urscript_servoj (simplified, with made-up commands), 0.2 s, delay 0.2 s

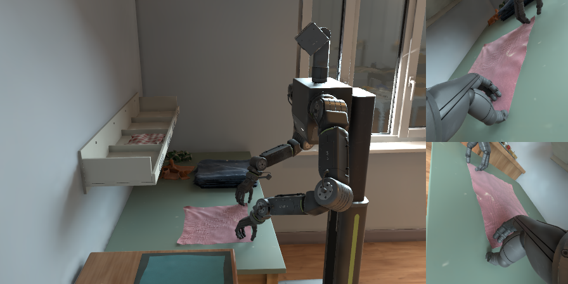R joints -19 26 -21 107 26 -43 -17, 328 -146 12, 1 0 -100, 78 63 0, 28, tips 13 19 104, 17 60 105, 4 60 105, -11 60 102, -23 62 92. L joints 7 48 -57 103 22 -31 17, 357 158 12, 0 0 -100, -75 66 0, 28, tips 12 -19 104, 18 -59 105, 3 -59 105, -11 -60 102, -23 -62 92. Torso joints 842. Base. Camera 527 1508 867, -3 -95 -31, -100 3 -2
right: servoj([-0.3310, 0.4559, -0.3704, 1.8733, 0.4607, -0.7591, -0.3050])
right: rq_move(165)
right: set_thumb([0.013, 0.019, 0.104])
right: set_index([0.017, 0.060, 0.105])
right: set_middle([0.004, 0.060, 0.105])
right: set_ring([-0.011, 0.060, 0.102])
right: set_little([-0.023, 0.062, 0.092])
left: servoj([0.1263, 0.8360, -0.9893, 1.7994, 0.3914, -0.5462, 0.2953])
left: rq_move(167)
left: set_thumb([0.012, -0.019, 0.104])
left: set_index([0.018, -0.059, 0.105])
left: set_middle([0.003, -0.059, 0.105])
left: set_ring([-0.011, -0.060, 0.102])
left: set_little([-0.023, -0.062, 0.092])
set_torso([0.842])
set_base([0.000, 0.000, 0.0000])

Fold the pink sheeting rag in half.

right: servoj([-0.3102, 0.4429, -0.3781, 1.8565, 0.4552, -0.7689, -0.3047])
right: rq_move(224)
right: set_thumb([0.013, 0.023, 0.104])
right: set_index([0.017, 0.057, 0.105])
right: set_middle([0.004, 0.054, 0.105])
right: set_ring([-0.011, 0.053, 0.102])
right: set_little([-0.023, 0.056, 0.092])
left: servoj([0.1354, 0.8245, -0.9939, 1.7861, 0.3954, -0.5465, 0.2902])
left: rq_move(197)
left: set_thumb([0.013, -0.023, 0.104])
left: set_index([0.018, -0.054, 0.105])
left: set_middle([0.003, -0.053, 0.105])
left: set_ring([-0.011, -0.051, 0.102])
left: set_little([-0.023, -0.057, 0.092])
